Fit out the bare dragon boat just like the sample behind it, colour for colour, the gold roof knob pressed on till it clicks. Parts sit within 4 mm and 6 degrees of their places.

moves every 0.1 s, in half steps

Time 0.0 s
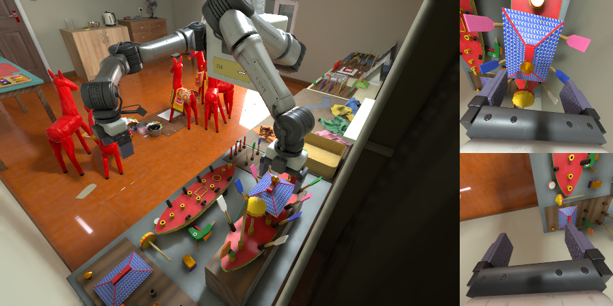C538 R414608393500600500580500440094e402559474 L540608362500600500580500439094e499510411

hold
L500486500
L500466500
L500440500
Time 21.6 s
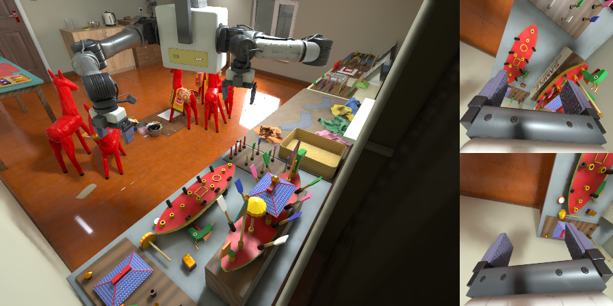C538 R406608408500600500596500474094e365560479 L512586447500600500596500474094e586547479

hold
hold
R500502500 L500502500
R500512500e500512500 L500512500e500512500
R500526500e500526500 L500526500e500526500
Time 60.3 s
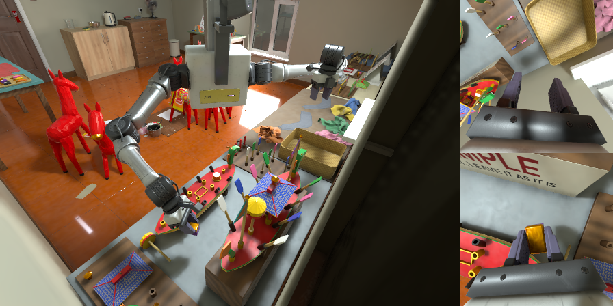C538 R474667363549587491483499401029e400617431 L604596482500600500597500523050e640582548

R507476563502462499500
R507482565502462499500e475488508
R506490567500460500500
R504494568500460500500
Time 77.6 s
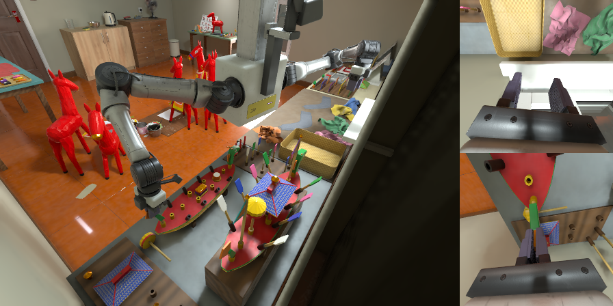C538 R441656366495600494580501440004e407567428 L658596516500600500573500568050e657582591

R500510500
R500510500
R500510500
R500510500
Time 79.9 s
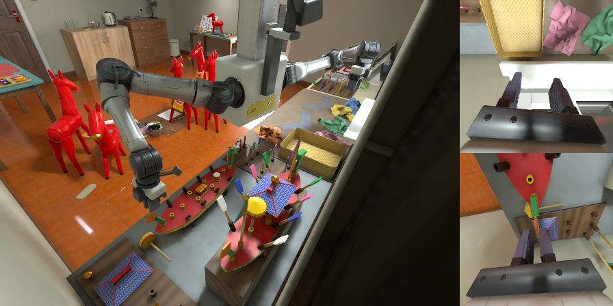C538 R441645367495600494580501440014e406564433 L658595516500600500573500568050e657582591

R500452500
R500474500
R500490500
hold
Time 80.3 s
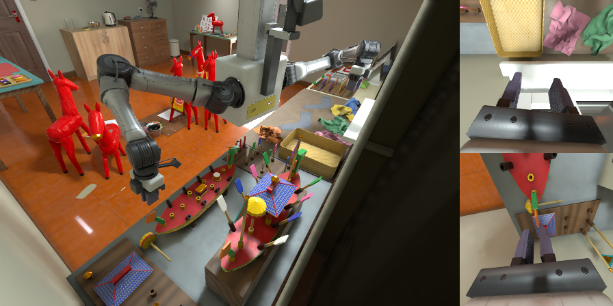C538 R441638367495600494580501440014e406562436 L658596516500600500573500568050e657582591

hold
hold
B494499493
B483497478
B470494460
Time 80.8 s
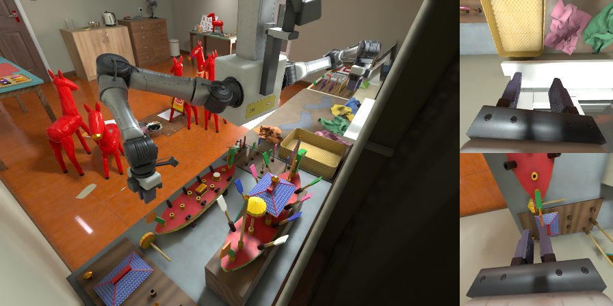C538 R437638370495600494579500438014e402562441 L657595513500600499575500566050e657582589

B458491446
B451488436
B449485433
B451483435
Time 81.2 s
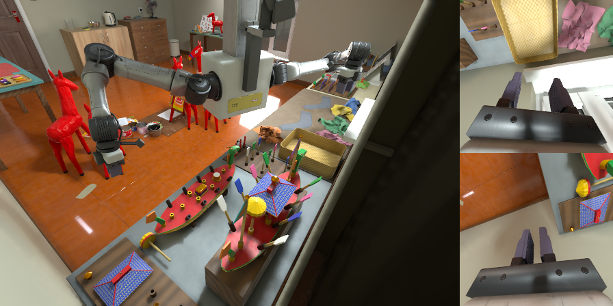C538 R396638401493600495567501425014e376562475 L638596503500600500586500552050e653582577

B458483443
B469486456
B482491472
hold
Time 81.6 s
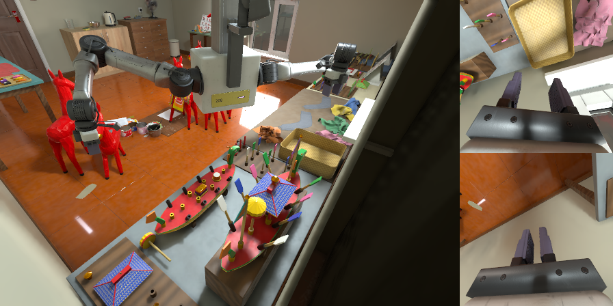C538 R368638427493600496556501417014e358562504 L622596495500600500592500540050e646582566

hold
hold
hold
hold
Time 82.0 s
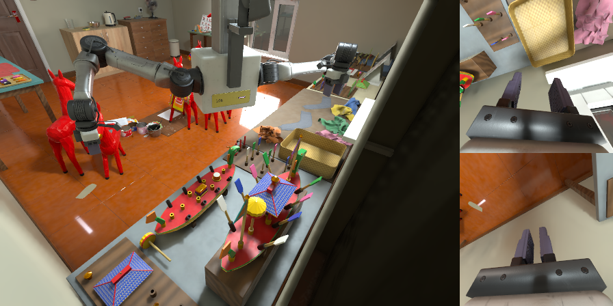C538 R369638427493600496556501417014e359562503 L623595495500600500592500540050e647582566

hold
hold
R507494481501506497511
R509486462505512496500
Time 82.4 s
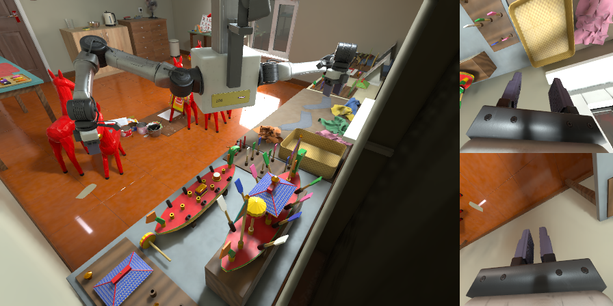C538 R369638426493600496555501416014e358562502 L622596495500600500592500540050e647582566

R515480439508518493500
R518476423510522491500
R523472411510526491500
R527468404512530490500
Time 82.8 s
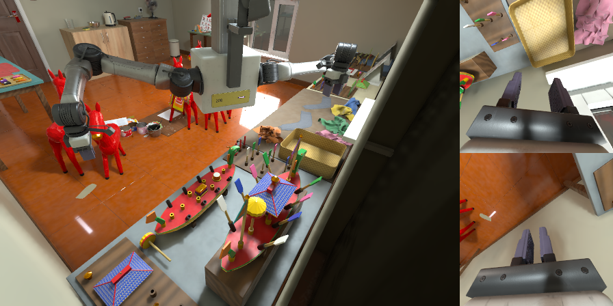C538 R373633410499600504541504409014e358567486 L622596495500600500592500540050e647582566

R527470399512530490500
R531474398512530490500
R539490402512530490500
R549510409514530490500
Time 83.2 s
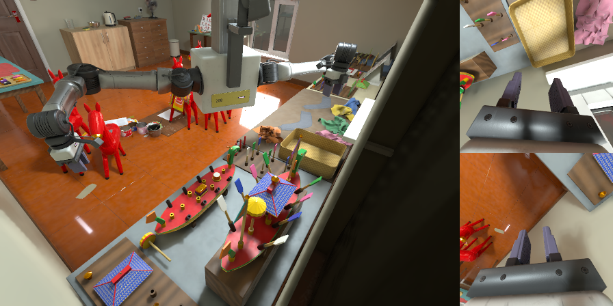C538 R380627389509599512520510403025e361581464 L622596495500600500592500540050e647582566

R560536423514530490500
R566556438512530490500
R571572451512530490500
R570578462512530490500
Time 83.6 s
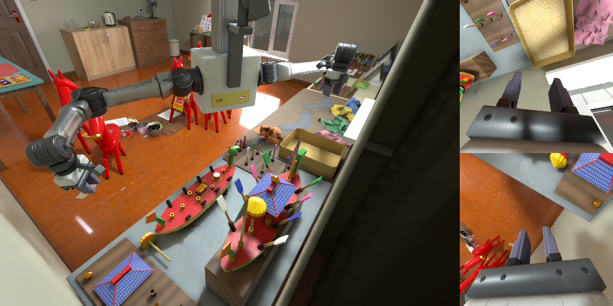C538 R392636376519596518502518402025e369596447 L622596495500600500592500540050e647582566

R568580464512530490500e534542460
R568580464510530491500
R570578464511532488500
R570580464511532488500
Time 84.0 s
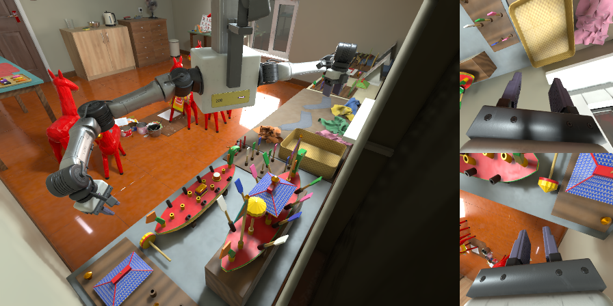C538 R409655368532592521479529407025e378606438 L622596495500600500592500540050e647582566

R568580464512530490500
R568580464512530490500
R570580464512530490500
R568578464512530490500
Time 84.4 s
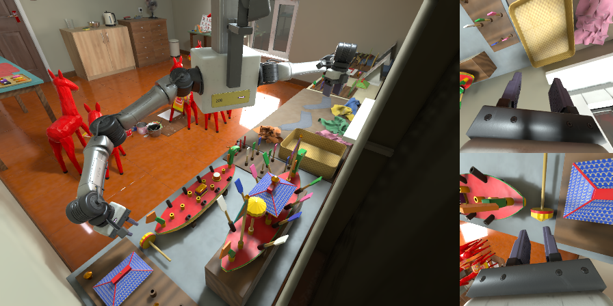C538 R422670361543588521463538415025e390617430 L622596495500600500592500540050e647582566

R563572466510528491500
R554562471508524491500
R538544482505518494500
R523528493503510497500
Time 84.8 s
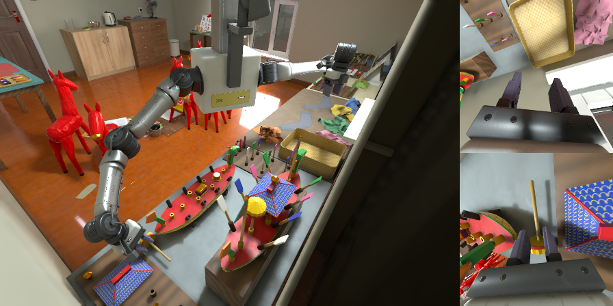C538 R435685355553583519451548427025e402626424 L622595495500600500592500540050e647582566

R513520500501506497500
R511516501501506497500
R509512501
R506508500502502499500
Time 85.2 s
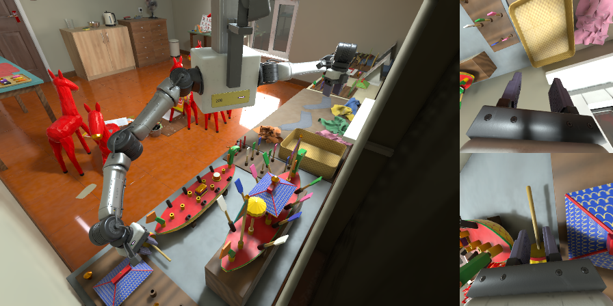C538 R438689355555582517448549430025e403628424 L622596495500600500592500540050e647582566

R504504499502502499500
hold
hold
hold
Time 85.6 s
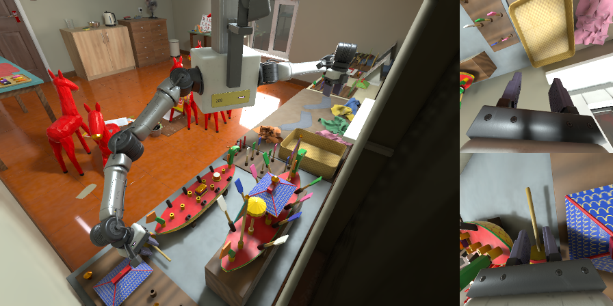C538 R438689354555582518448550431025e404628424 L622596495500600500592500540050e647582566

R512516505
R521530508
R521528508500502500500
R511514503
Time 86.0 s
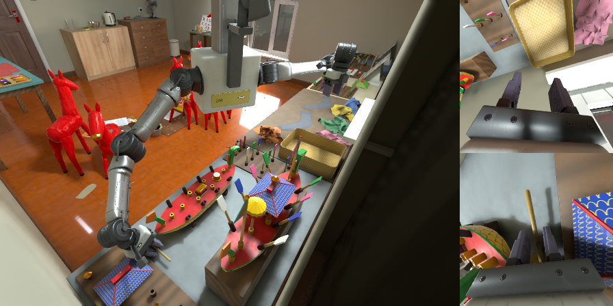C538 R442694356555582517447550432025e405630425 L623595495500600500592500540050e647582566

R502506499
R500502500
hold
hold
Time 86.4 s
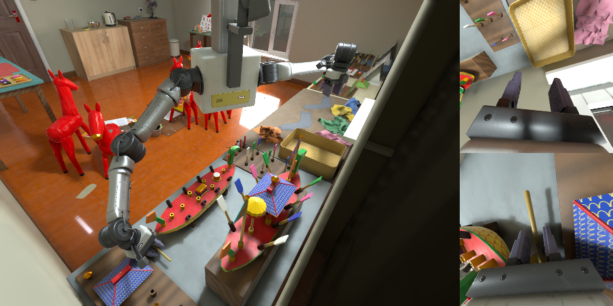C538 R442694356555582517447550431025e406631425 L622596495500600500592500540050e647582566

R499500498500500500475 L500500500500500500526
hold
hold
R501500502
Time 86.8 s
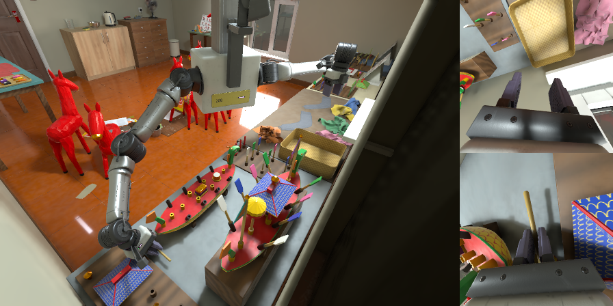C538 R442694356555582517447550431007e406631424 L622596495500600500592500540055e647582566

hold
hold
hold
hold
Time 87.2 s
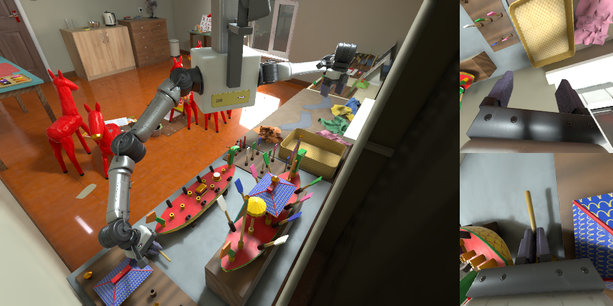C538 R442694356555582517447550431006e406631425 L622596495500600500592500540076e647582566

R500496500
R500480500
R497460499 L497500499
R491438490 L482500489496504499500
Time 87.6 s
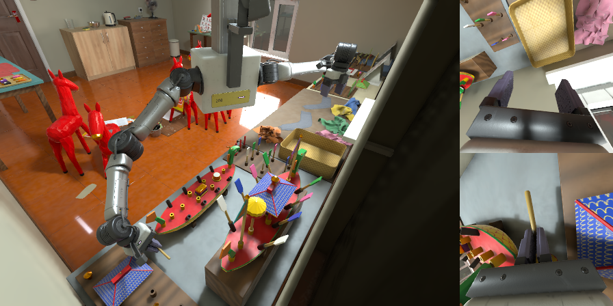C538 R442689356555582517447550431006e403629425 L622596494500600499592500539076e647582566

R486420483 L464500478491508499500
R485402479503504503500 L446500467489512497500
R486392481507510508500 L431500459484516497500
R488388487510518514500 L418500452480520498500
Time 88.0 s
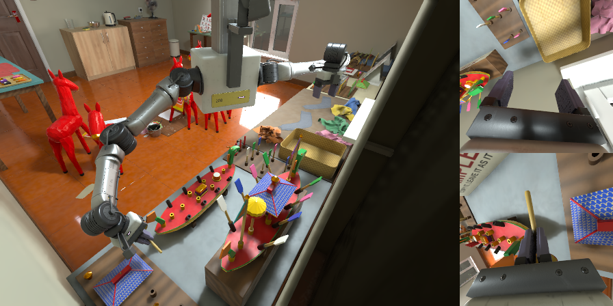C538 R439668352553583517442550436006e399620424 L609595487502599489595501530076e648579559

R494388494512522517500 L411500448480520498500
R506390505514524517500 L406498445478522496500e499466423
R517396516514524517500 L405498444478522496500e495464418
R542418535514524519500 L406498445479522498500e489466411
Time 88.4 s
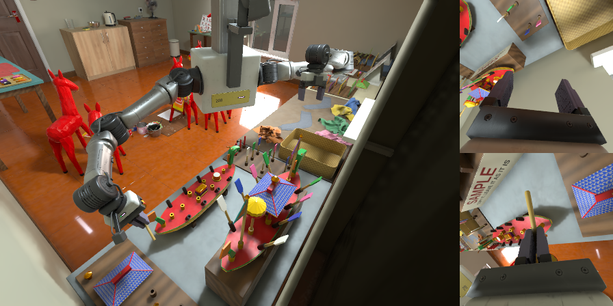C538 R441645354544588516425546452006e394610423 L590595475502597474599502514076e648572543

R563444556514524519500 L406500445479522498500e483470405
R580470567514524517500 L406498445478522496500e477470400
R585490572514524517500 L406498445478522496500e469470399
R587500571514524517500 L405498444478522496500e462470399
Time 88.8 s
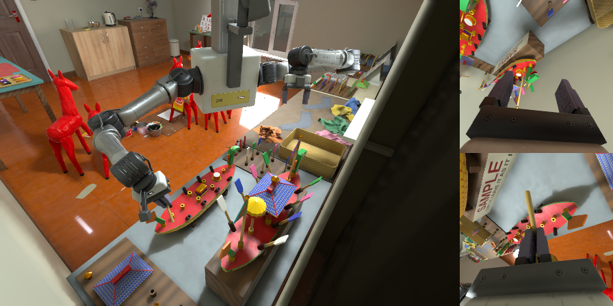C538 R457639368534592517412538471006e392607425 L570595463500591459600500498076e643566521

R587502571514524517500 L405500444478522496500
R588502573514524517500 L406508445478522496500
R588502573514524517500 L406518447479522498500
R588502573515524516500 L409530449479522498500
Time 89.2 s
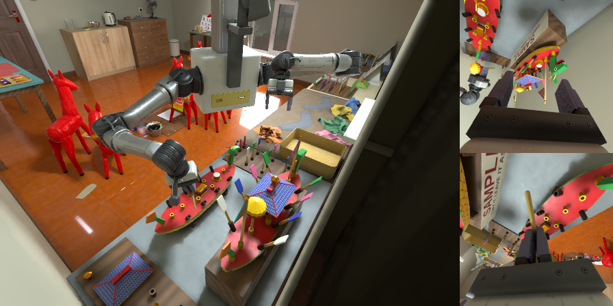C538 R475640384526594520404528490006e397609422 L550598452494584446598496483076e633562500

R586500574515524516500 L413540449478522496500
R586500574514524519500 L418552452478522496500e441524418
R586500574514524519500 L421558453476522497500
R588500573514524517500 L424562457476522497500
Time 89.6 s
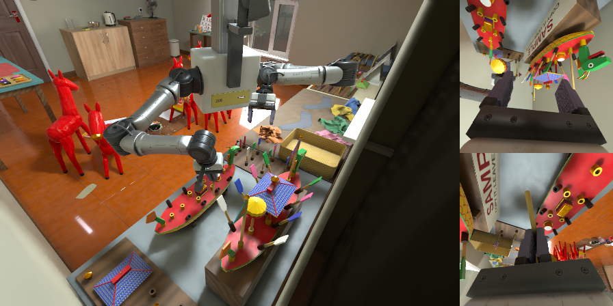C538 R493640400517595526402515510006e408612416 L533609442487575435594488468076e621567482

R585500572514524517500e575508471 L426564458478522496500
R574500563511522515500e568504475 L434558464480518498500
R563500554510518514500e561506481 L444548469484516497500
R546500540507514510500e546506488 L459534477489512497500
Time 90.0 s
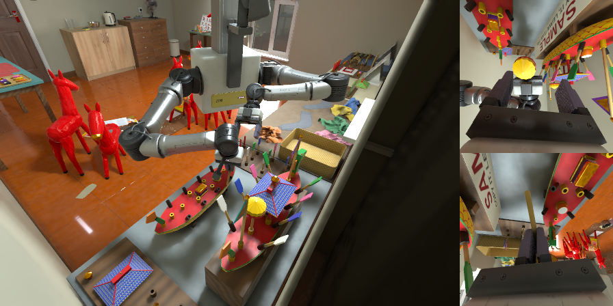C538 R508640413511594531403502525006e423613410 L519620434480567428589482458076e611578470

R531500526504508505500e531502492 L474522483491508499500
R517500514503504503500 L486514490
R509500508503502501500 L494508495498502501500
L499504498
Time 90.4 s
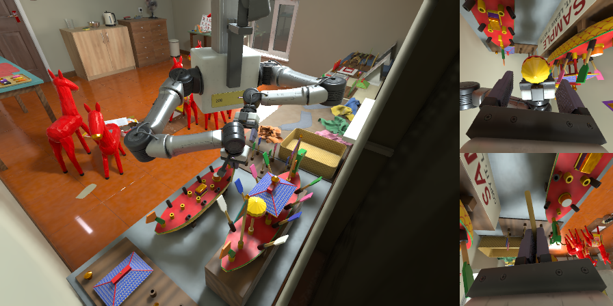C538 R512640415509594533404500528006e428614409 L517623433478564427588480456076e608581467

L500502500
hold
hold
B498499497
B491495487
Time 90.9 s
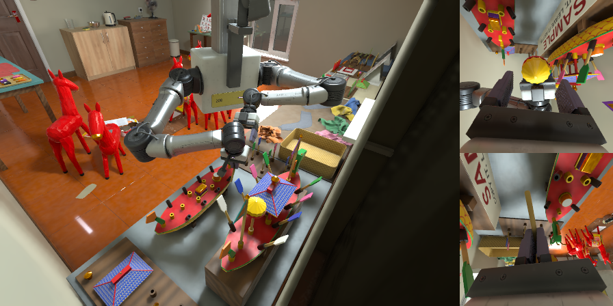C538 R511640415510594533404500528006e427614410 L517623433478564427588480456076e607581467

B480488472
B469481457
B461475444
B455469435
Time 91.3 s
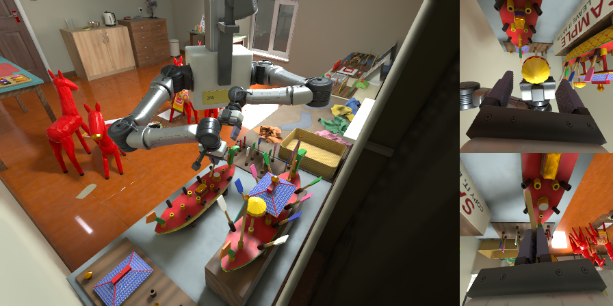C538 R487640422513594531408500539006e403614427 L494623439470565430582480446076e589581463

B452464429
B451460426
B454458426
B459457430
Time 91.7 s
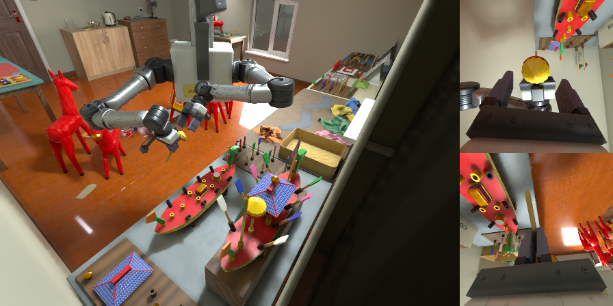C538 R441640441520594528418500558006e360614463 L451623456455565438569480430076e549581459

B466459436
B473465445
B480472457
B487481472
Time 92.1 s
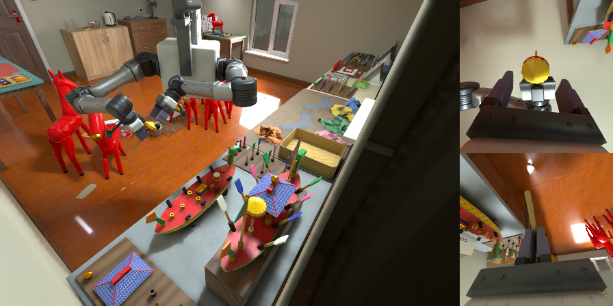C538 R406640459524594524429500571006e330614493 L419623471446565446556480420076e516581458

B494491487
hold
hold
hold
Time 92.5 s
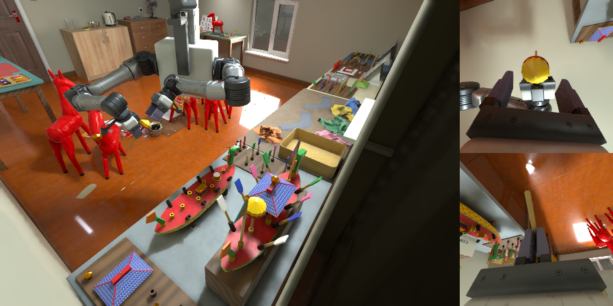C538 R402640461525594523431500572006e326614497 L415623473445565447554480418076e511581458

hold
hold
hold
hold
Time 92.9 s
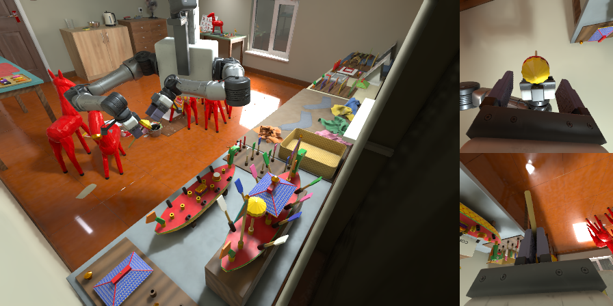C538 R402640461525594524431500572006e326614497 L415623473444565448554480418076e511581458

L483520486
L466538473498498501500
L463540469
L471530473
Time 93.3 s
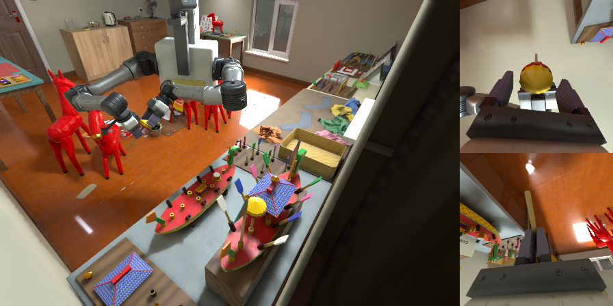C538 R402640461524594524431500572006e326614498 L410629469445564447555480419076e508586457

L482520483
L491510490
L497504497
hold
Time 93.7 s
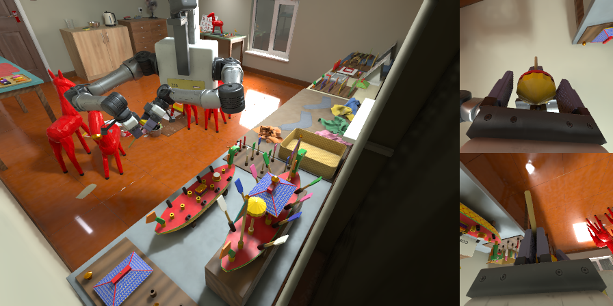C538 R402640461525594524431500572006e326614498 L407631466445564446555480419076e506588457

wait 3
L500500500500500500460
L500500500500500500460
L500500500500500500460
hold
L500500500500500500460
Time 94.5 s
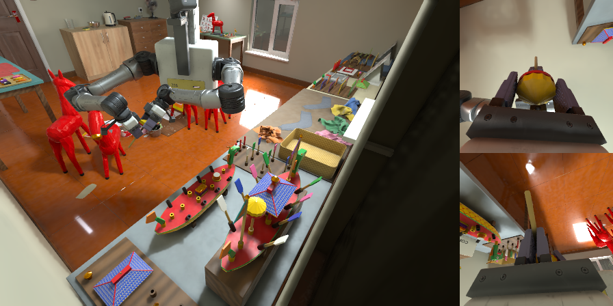C538 R402640461525594524431500572006e326614498 L407632466445564446555480419059e506588457

L500500500500500500460
L500500500500500500490
L500500500500500500490
L500500500500500500490
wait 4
R500500500500500500514
R500500500500500500513
hold
hold
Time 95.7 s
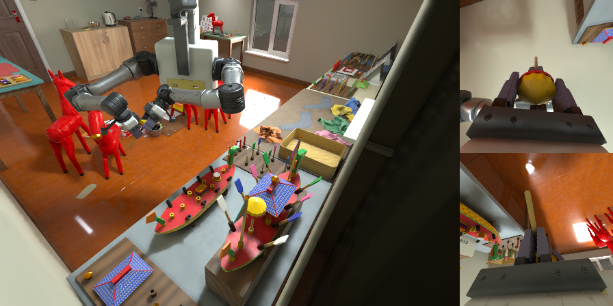C538 R402640461525594524431500572011e326614498 L407632466445564446555480419058e506588457

hold
hold
R497494499
R493484498
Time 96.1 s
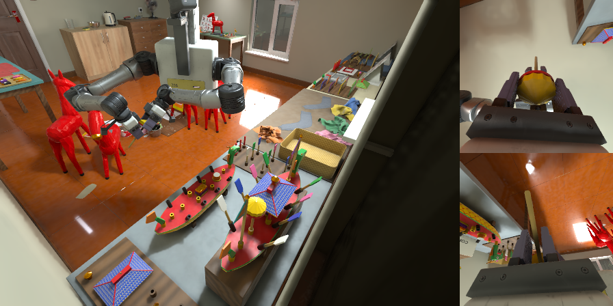C538 R402639461525594524431500572019e326614498 L407632466445564446555480419058e506588457

R488472495
R487462491
R489462491501506502500 L506500492502498499500
R493470492501518502500 L518502476508494498500
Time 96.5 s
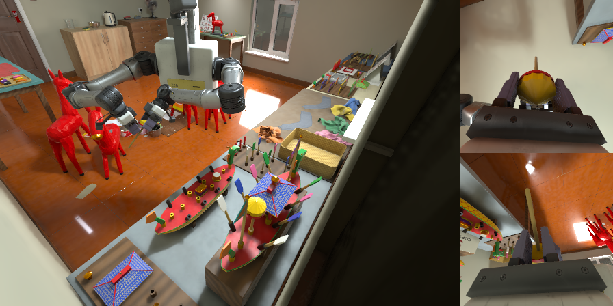C538 R399632459525594523432500573019e325610497 L408632466445564446555480419058e507588457

R496478493503526503500 L529504458513490494500e536484501
R496478493504530505500e496486501 L539504442516486491500e544480505
R496478493504532505500 L549506428520484490500e552482505
R493476492502534506500 L554506418524482488500e554480506
